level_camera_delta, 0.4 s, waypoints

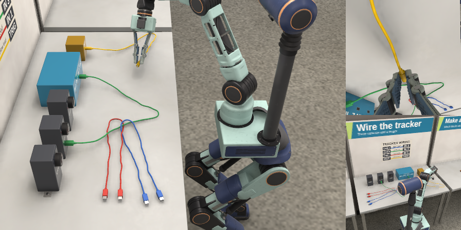R -122 1042 1591, -11 84 -53, 98 0 -20, 13. Base. Camera 1988, 1 65 76, 100 -2 0

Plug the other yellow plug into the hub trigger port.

R434489479499560500487 B500500500
